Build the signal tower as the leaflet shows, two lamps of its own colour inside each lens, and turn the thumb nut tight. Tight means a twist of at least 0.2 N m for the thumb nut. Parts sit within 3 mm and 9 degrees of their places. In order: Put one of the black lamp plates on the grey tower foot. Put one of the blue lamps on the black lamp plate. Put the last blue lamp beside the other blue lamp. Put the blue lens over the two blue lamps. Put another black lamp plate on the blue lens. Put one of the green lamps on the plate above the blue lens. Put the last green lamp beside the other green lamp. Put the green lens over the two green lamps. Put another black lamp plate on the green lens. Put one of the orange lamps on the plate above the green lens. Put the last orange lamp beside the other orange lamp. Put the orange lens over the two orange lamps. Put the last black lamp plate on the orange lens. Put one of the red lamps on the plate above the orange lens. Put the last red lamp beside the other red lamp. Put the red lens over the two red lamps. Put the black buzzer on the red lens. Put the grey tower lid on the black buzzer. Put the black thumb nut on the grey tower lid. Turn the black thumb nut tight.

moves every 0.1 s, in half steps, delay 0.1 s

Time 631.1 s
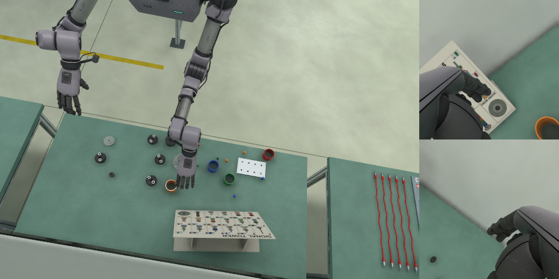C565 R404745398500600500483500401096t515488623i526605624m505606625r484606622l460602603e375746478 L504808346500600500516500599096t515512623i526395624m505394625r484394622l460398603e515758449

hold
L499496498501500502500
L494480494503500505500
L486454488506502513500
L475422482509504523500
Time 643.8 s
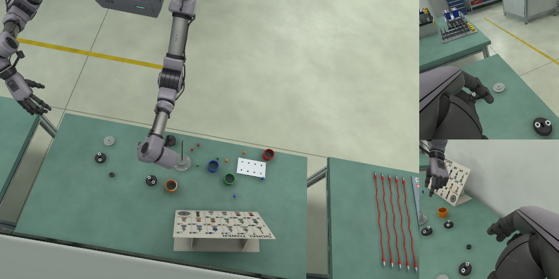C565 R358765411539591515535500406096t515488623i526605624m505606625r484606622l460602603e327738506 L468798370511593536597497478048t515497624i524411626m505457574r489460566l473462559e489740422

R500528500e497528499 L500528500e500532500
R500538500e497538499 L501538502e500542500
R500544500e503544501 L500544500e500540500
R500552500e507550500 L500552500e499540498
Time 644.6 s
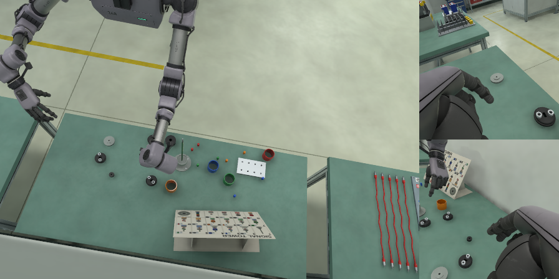C565 R358783411539591515535500406096t515488623i526605624m505606625r484606622l460602603e327756506 L468816370511593536597497478048t515497624i524411626m505457574r489460566l473462559e489756422

R500542500e500542500 L500542500e500542500
R500544500e502544499 L500544500e500542500
R500540500e500540500 L500540500e500542500
R500540500e500542500 L500540500e500542500
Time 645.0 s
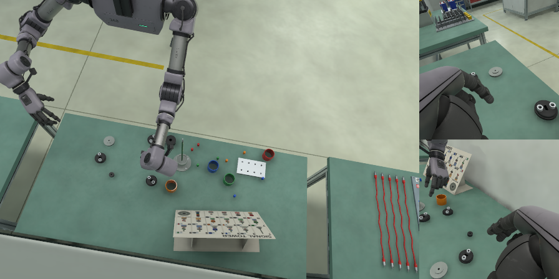C565 R358792411539591515535500406096t515488623i526605624m505606625r484606622l460602603e327765506 L468825370511593536597497478048t515497624i524411626m505457574r489460566l473462559e489765422

R500540500e500542500 L500542500e500542500
R500540500e500542500 L500542500e500542500
R500542500e500542500 L500540500e500542500
R500544500e500544500 L500542500e500542500
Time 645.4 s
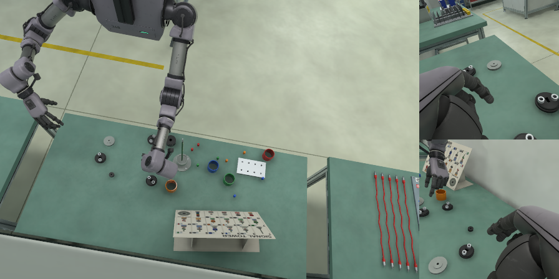C565 R358801411539591515535500406096t515488623i526605624m505606625r484606622l460602603e327774506 L468834370511593536597497478048t515497624i524411626m505457574r489460566l473462559e489774422

R500542500e500542500 L501542502e501544502
R500538500e500540500 L500540500e500542500
R500538500e498540501 L500538500e500542500
R500534500e496536500 L500534500e501544502
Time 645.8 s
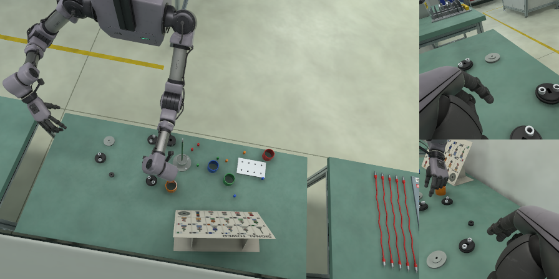C565 R358810411539591515535500406096t515488623i526605624m505606625r484606622l460602603e327783506 L468842370511593536597497478048t515497624i524411626m505457574r489460566l473462559e489784422

R500524500e493528500 L500524500e501538502
R500510500 Le500520500
L499502498
hold
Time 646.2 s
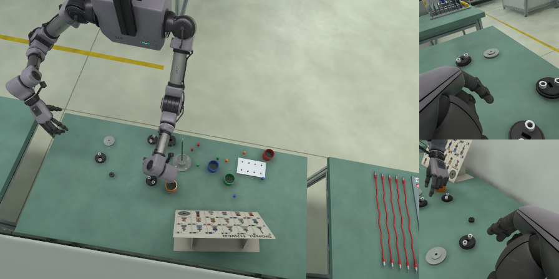C565 R358813411539591515535500406096t515488623i526605624m505606625r484606622l460602603e326786506 L468845370511593536597497478048t515497624i524411626m505457574r489460566l473462559e489789423

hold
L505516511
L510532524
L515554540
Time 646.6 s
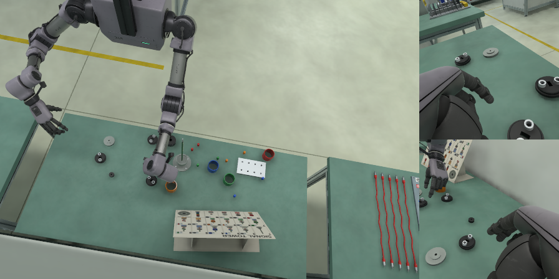C565 R358813411539591515535500406096t515488623i526605624m505606625r484606622l460602603e326786506 L469849372511593536597497478048t515497624i524411626m505457574r489460566l473462559e489791425

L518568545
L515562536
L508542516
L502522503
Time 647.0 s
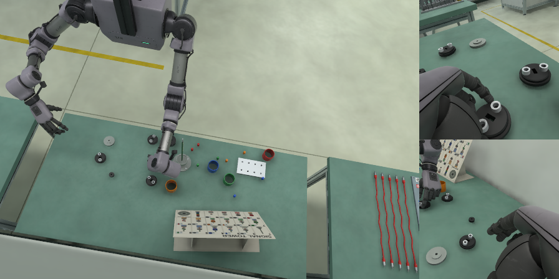C565 R358813411539591515535500406096t515488623i526605624m505606625r484606622l460602603e326786506 L472860380511593536597497478048t515497624i524410626m505457574r489460566l473462559e491796430

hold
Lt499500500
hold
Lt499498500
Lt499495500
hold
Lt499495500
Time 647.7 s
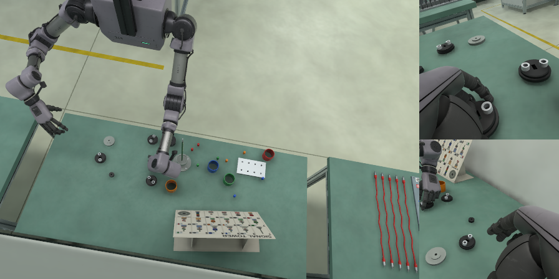C565 R358813411539591515535500406096t515488623i526605624m505606625r484606622l460602603e326786506 L472861379511593536597497478047t516496624i524410626m505457574r489460566l473462559e491796430

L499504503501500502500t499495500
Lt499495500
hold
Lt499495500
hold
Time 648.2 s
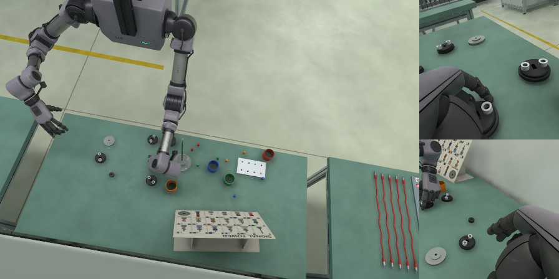C565 R358813411539591515535500406096t515488623i526605624m505606625r484606622l460602603e326786506 L472861379511593536597497478045t516494624i524410626m505457574r489460566l473462559e491796430

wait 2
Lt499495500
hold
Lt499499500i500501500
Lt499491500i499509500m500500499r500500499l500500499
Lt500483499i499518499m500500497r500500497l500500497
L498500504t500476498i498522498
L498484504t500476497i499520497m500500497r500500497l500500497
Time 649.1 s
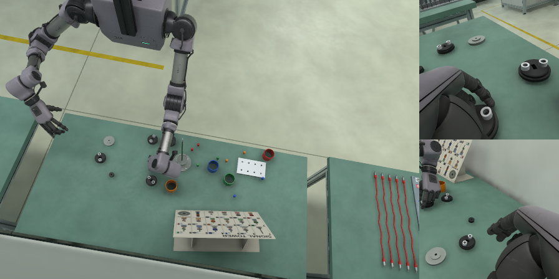C565 R358813411539591515535500406096t515488623i526605624m505606625r484606622l460602603e326786506 L472861379511593536597497478023t517480623i523427625m505457572r489460564l473462557e491796430

L496462500501498502500t500480496i499516496m500500497r500500497l500500498
L482436483500492500500t500486497i499513497m500500497r500500497l500500498
L466420467500484500500t499512503i501492503m500500504r500500504l500500504
L450424453500476500500t499513504i501491504
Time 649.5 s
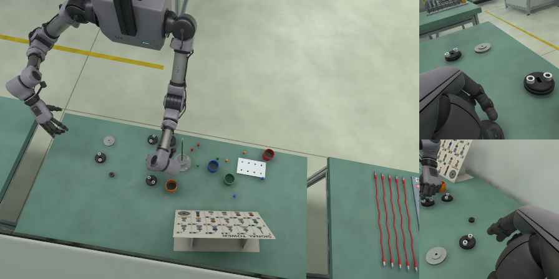C565 R358813411539591515535500406096t515488623i526605624m505606625r484606622l460602603e326786506 L468849376509593536599497484000t516463621i522441622m505457570r489460562l473463556e490796431

L462456465t499508503i500496503
L484486486501494502500t499497501i500502501
L500500500t500494500i500504500
Lt500494500i500505500
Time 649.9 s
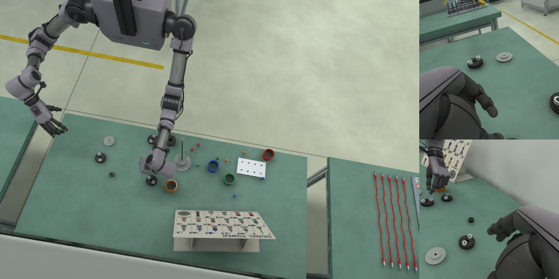C565 R358813411539591515535500406096t515488623i526605624m505606625r484606622l460602603e326786506 L463843372506593537600497491008t515470624i522436626m505457574r489460566l473462559e489794428

Lt500495500
Li500505500
L500500500t500496500i500505500
Lt500496500i500505500
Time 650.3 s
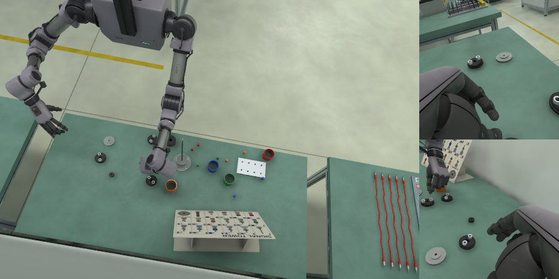C565 R358813411539591515535500406096t515488623i526605624m505606625r484606622l460602603e326786506 L463843372506593537600498491000t515465624i521442626m505457574r489460566l473462559e489794428

Lt500496500i500505500
Lt499500500i500502500
R500490500 L503488493500498500500t500506500i501494500
R500474500 L506472482500494500500t500510500i501490500
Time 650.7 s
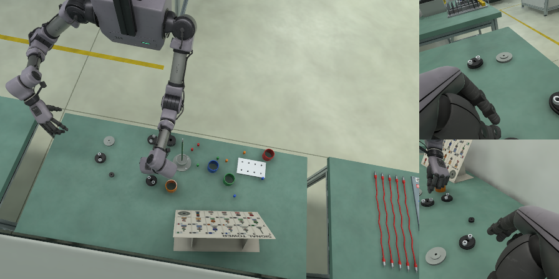C565 R358812411539591515535500406096t515488623i526605624m505606625r484606622l460602603e326786506 L463842371505593537600498492000t515463624i521445626m505457574r489460566l473462559e489793428

R500464500 L510448463499490498500t500511500i501488500
R500464500 L516426448499486498500t500511500i501488500
R501476497 L520412441497482499500t500511500i501489500
R502488499 L521406438498482501500t500511500i501489500
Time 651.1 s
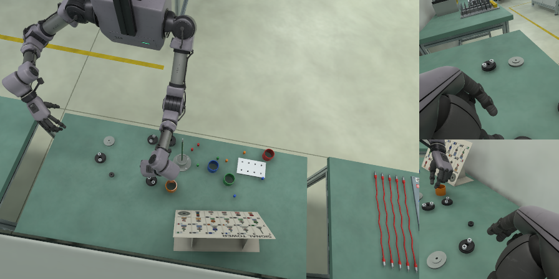C565 R358806411539591515535500406096t515488623i526605624m505606625r484606622l460602603e322781506 L466830363503593537600497500016t515475624i522431626m505457574r489460566l473462559e491789423

L524408439500482500500t500512500i501489500
L524408439499480498500t500512500i501489500
L533416450497476499500t500512500i501489500
L546428465497468499500i501492500
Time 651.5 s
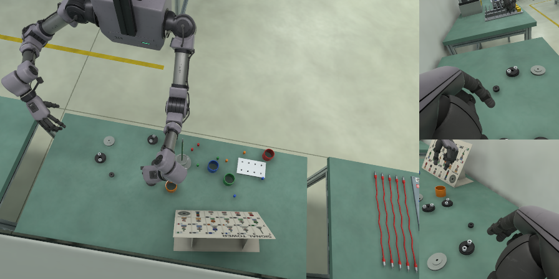C565 R358805411539591515535500406096t515488623i526605624m505606625r484606622l460602603e321780505 L470810350498593536599496514038t515490624i524417626m505457574r489460566l473462559e495779413

L559458490497464499500t500505500
L567488513497462499500
L569510533497462499500
L571520544497460499500
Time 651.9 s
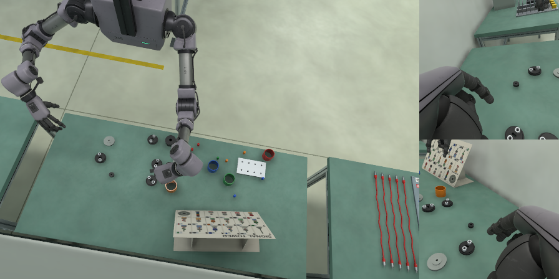C565 R358805411540591515535500406096t515488623i526605624m505606625r484606622l460602603e321780505 L485803350489594531590496543048t515497624i524411626m505457574r489460566l473462559e511785419

L573526547497460499500
L573526547499462498500
L573526547499462498500
L570524546497462499500
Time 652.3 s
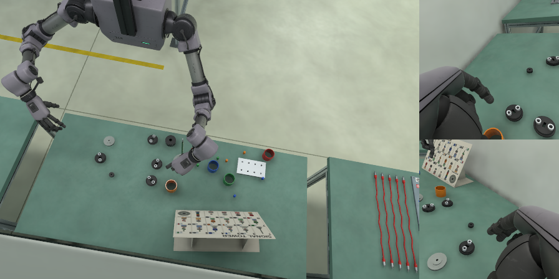C565 R358805411540591515535500406096t515488623i526605624m505606625r484606622l460602603e321780505 L500809360482595525573496568048t515497624i524411626m505457574r489460566l473462559e532794437

L568526547497462499500
L566528551497462499500
L555532567497462499500
L539538584497464499500
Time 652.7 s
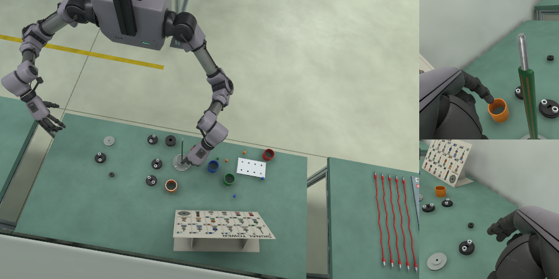C565 R358805411540591515535500406096t515488623i526605624m505606625r484606622l460602603e321780505 L514814371477596517551497586048t515497624i524411626m505457574r489460566l473462559e557790460

L514542597497468499500
L492544603497472499500
L478542602498478501500
L472542601498482501500
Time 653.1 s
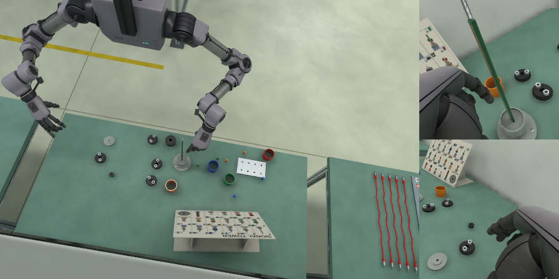C565 R358805411540591515535500406096t515488623i526605624m505606625r484606622l460602603e321780505 L514822390476596510534499594048t515497624i524411626m505457574r489460566l473462559e571778479

L471542602498482501500
L471540599500480500500
L477532582500484500500
L486524558500490500500
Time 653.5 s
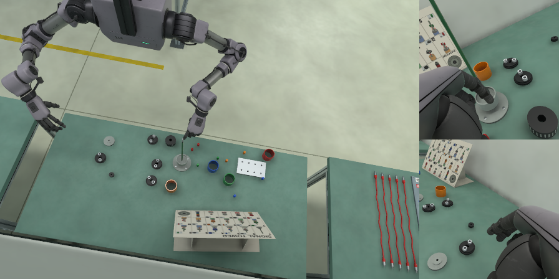C565 R358805411539591515535500406096t515488623i526605624m505606625r484606622l460602603e321780505 L507831413474596505519500598048t515497624i524411626m505457574r489460566l473462559e563783507

L494514532500494500500
hold
hold
hold
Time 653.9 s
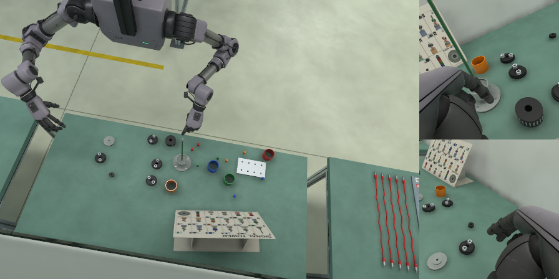C565 R358805411539591515535500406096t515488623i526605624m505606625r484606622l460602603e321780505 L506833417474596504516500599048t515497624i524411626m505457574r489460566l473462559e559785513

hold
B500494500
B500480500
B500465500
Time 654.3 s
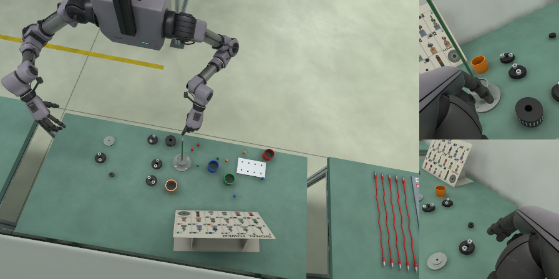C565 R356805411540591515535500406096t515488623i526605624m505606625r484606622l460602603e318780506 L505833417474597504516500599048t515497624i524411626m505457574r489460566l473462559e556785513

R489498502 L489502502500500500500 B500454500
L494502501 B500453500
B500459500
B500473500
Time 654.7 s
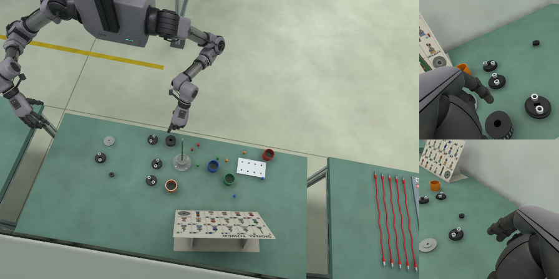C565 R336805415539591515535500406096t515488623i526605624m505606625r484606622l460602603e299780509 L484833420474596504516500599048t515497624i524411626m505457574r489460566l473462559e536786517

hold
hold
hold
hold
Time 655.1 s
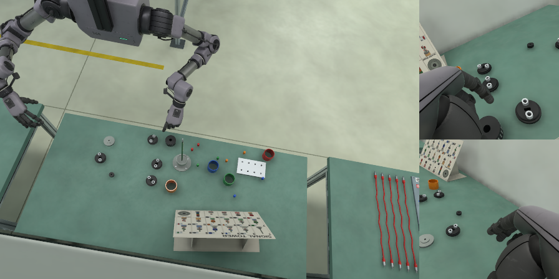C565 R335805415540591515535500406096t515488623i526605624m505606625r484606622l460602603e297780509 L483833421475597504516500599048t515497624i524411626m505457574r489460566l473462559e534786517

hold
hold
hold
L501502490500494500500
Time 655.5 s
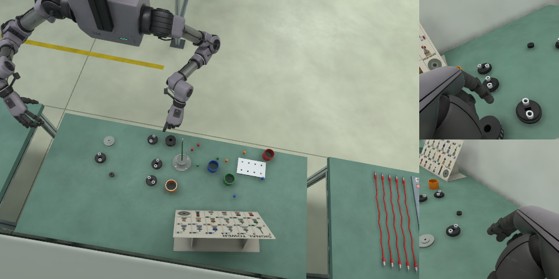C565 R334805415540591515535500406096t515488623i526605624m505606625r484606622l460602603e297780509 L482833421474597504516500599048t515497624i524411626m505457574r489460566l473462559e534786517

L498506480499486503500
L495512465499474503500
L496516455500466504500
L495518449500462504500
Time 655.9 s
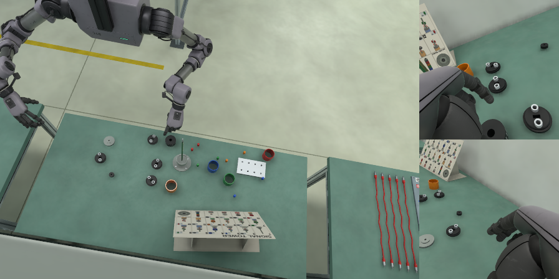C565 R334805415539591515535500406096t515488623i526605624m505606625r484606622l460602603e297780509 L482835414472596499499500600048t515497624i524411626m505457574r489460566l473462559e519798517

L497518448500462504500
L497518448499460505500
L497518448498460504500
L495518449499460503500
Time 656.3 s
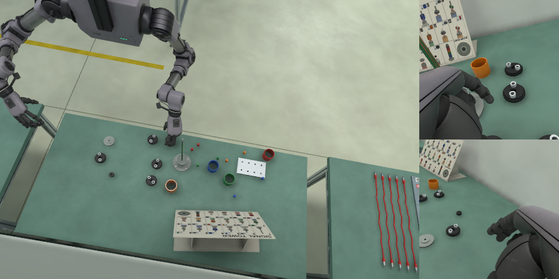C565 R334805415539591515535500406096t515488623i526605624m505606625r484606622l460602603e297780509 L481839402469595490470500596048t515497624i524411626m505457574r489460566l473462559e498809511

L495518449499462503500
L497518448499460503500
L497518448500460504500
L495516449499462505500
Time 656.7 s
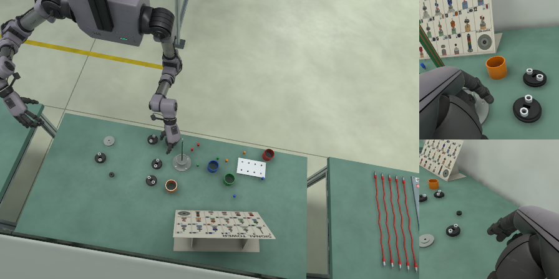C565 R334805415539591515535500406096t515488623i526605624m505606625r484606622l460602603e297780509 L480843392470594483447499585048t515497624i524411626m505457574r489460566l473462559e485813503

L496516451498464504500
L498514462498470501500
L498508473500480500500
L499504487500490500500
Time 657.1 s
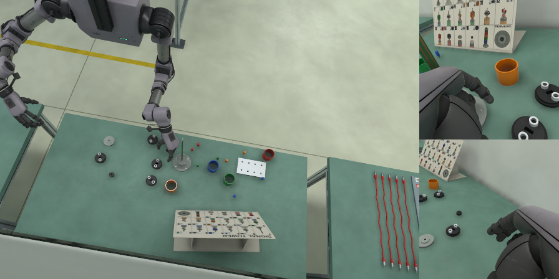C565 R334805415539591515535500406096t515488623i526605624m505606625r484606622l460602603e297780509 L479846383472593475429497570048t515497624i524411626m505457574r489460566l473462559e475815494

L500502496500496500500
hold
hold
L491514494
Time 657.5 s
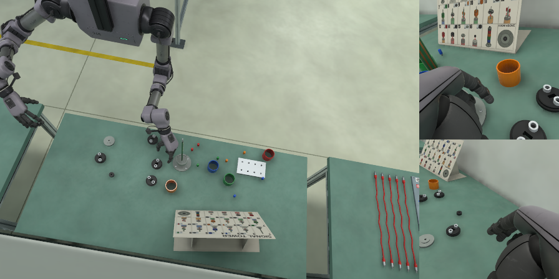C565 R334805415539591515535500406096t515488623i526605624m505606625r484606622l460602603e297780509 L479846381473593474427497568048t515497624i524411626m505457574r489460566l473462559e473815492

L481530484
L468550475
L462564469
L471558475
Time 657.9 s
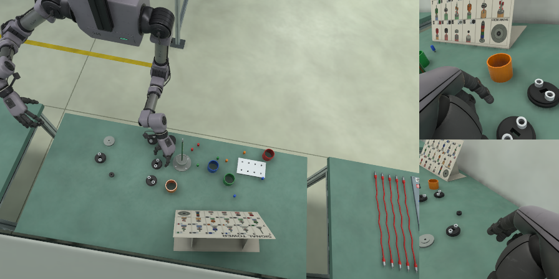C565 R334805415539591515535500406096t515488623i526605624m505606625r484606622l460602603e297780509 L475854378473593475427497568048t515497624i524411626m505457574r489460566l473462559e470815489

L484542489
L496522498
hold
hold
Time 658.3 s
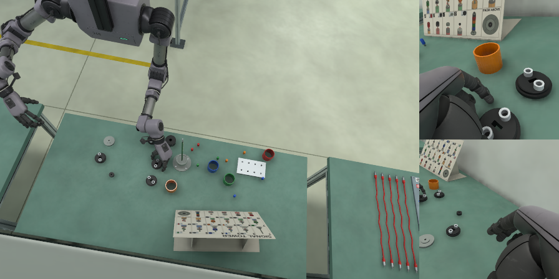C565 R334805415539591515535500406096t515488623i526605624m505606625r484606622l460602603e297780509 L472861375473593475427497568049t515498624i524411626m505457574r489460566l473462559e467814486

Lt500498500
Li500502500
Lt500495500i500505500
hold
Lt500494500i500505500
Li500505500
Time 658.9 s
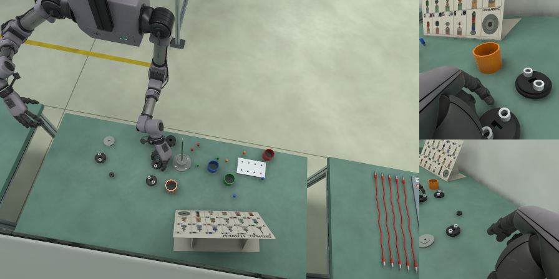C565 R334805415539591515535500406096t515488623i526605624m505606625r484606622l460602603e297780510 L471861375472593475427497568045t515496624i524415626m505457574r489460566l473462559e467815486

Lt500494500i500505500
Li500505500
Li499505500
Lt499495500i499505500
Li499505500
Lt499495500i499505500
Lt499499501i500501500
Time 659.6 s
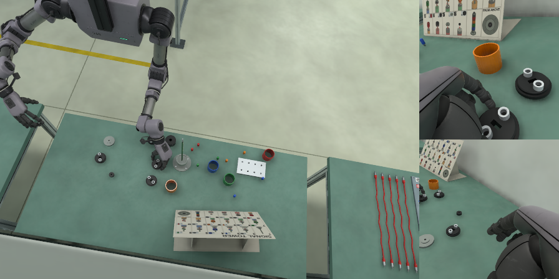C565 R334805415539591515535500406096t515488623i526605624m505606625r484606622l460602603e297780509 L471861375473593474427497568038t516493624i523423626m505457574r489460566l473462559e467815486

Lt500491500i500508498m500500499r500500499l500500499
Lt500482499i499516497m500500497r500500497l500500497
L499502503t500476497i498521495
L501484502m500500497r500500497l500500498
L503460501499502498500t501475497i498521495m500500497r500500497l500500498
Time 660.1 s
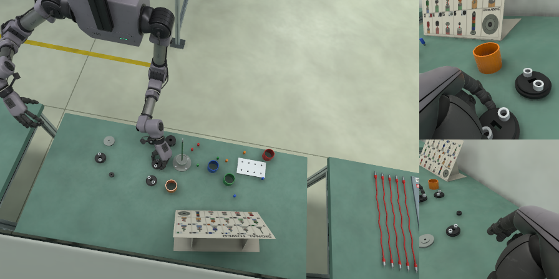C565 R334805415539591515535500406096t515488623i526605624m505606625r484606622l460602603e297780509 L471861375472593475427497568035t514491624i523425625m505457571r489460563l473462557e467815486

L502428499500510500500t504476497m500500497l500500498
L502402499500518500500m500500497r500500497l500500498
L502392499500528500500
L502390499500536500500m500500497r500499497l500499498
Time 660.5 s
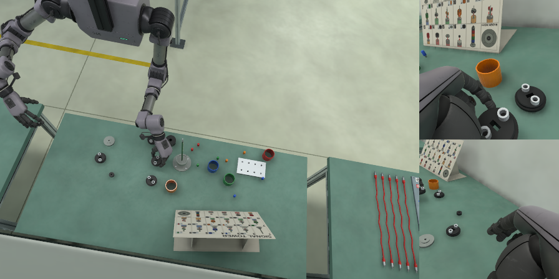C565 R334805415539591515535500406096t515488623i526605624m505606625r484606622l460602603e297780509 L472844375471593477433497574035t513490624i523425625m505457568r489460560l473462554e468815485

L502388496500540500500
L502392496500540500500t504477497m500500497r500499498l500499498
L501390497500542500500
L501390497503542501500
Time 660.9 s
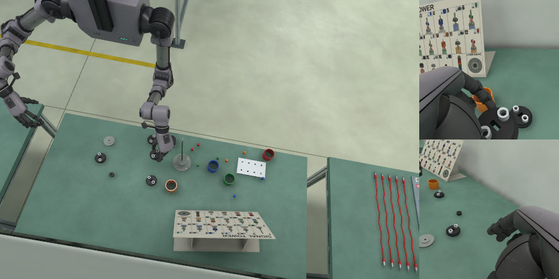C565 R334805415540591515535500406096t515488623i526605624m505606625r484606622l460602603e297780509 L472824375466593484453498588035t514490624i523424625m505457565r488459557l473461553e476815478

L501388497503542501500t504477497m500499499r500498499l500499499
L502392496501540502500
L502394496500540500500
L509396495500540500500
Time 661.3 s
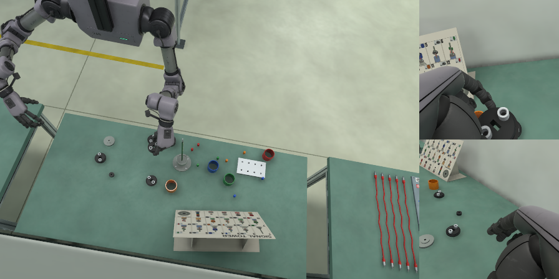C565 R334805415540591515535500406096t515488623i526605624m505606625r484606622l460602603e297780509 L472801375463593495481497598035t514491624i523424625m505456563r488457556l472460551e493810463

L523410491501542502500
L539430491501540502500
L557450489503540501500
L572464484501540502500
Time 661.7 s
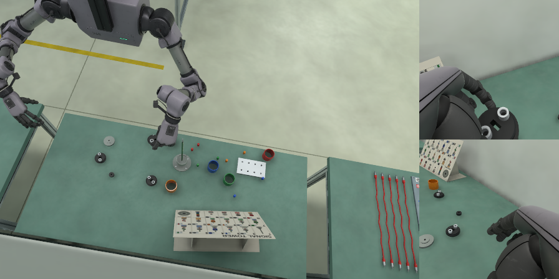C565 R334805415540591515535500406096t515488623i526605624m505606625r484606622l460602603e297780510 L478781374465593508515497599035t515491624i523424625m505456563r488457556l472460551e528787451

L590480478501540502500
L601490478499538503500
L605496476499538503500t505477497
L600498477499536503500
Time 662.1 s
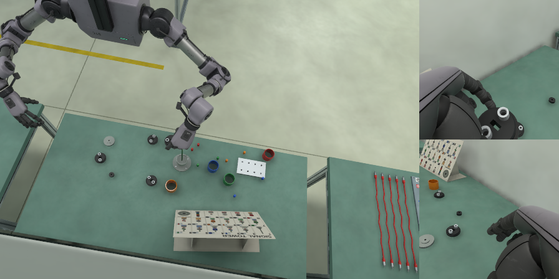C565 R334805415540591515535500406096t515488623i526605624m505606625r484606622l460602603e297780510 L497778370469593519543496590035t515491624i523424625m505456563r488457556l472460551e546766453

L576498482501528502500
L549498489500518500500
L526502496
L509502499
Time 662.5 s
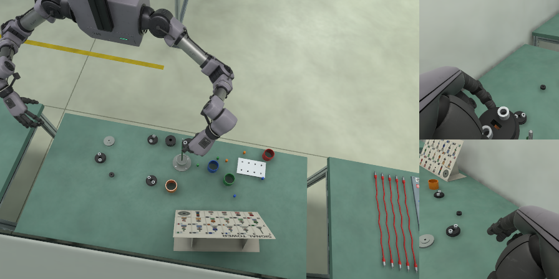C565 R334805415539591515535500406096t515488623i526605624m505606625r484606622l460602603e297780510 L511777367471593524558497581036t516491624i523424625m505456563r488457556l472460551e545764449

hold
hold
L489500509500502500500t502477497
L477500521
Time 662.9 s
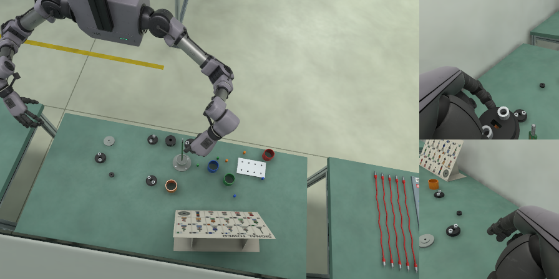C565 R334805415539591515535500406096t515488623i526605624m505606625r484606622l460602603e297780509 L512778367471593524559497581036t516491624i523424625m505456563r488457556l472460551e545764449

L467500534
L462500542499502498500
L469508533
L481514519
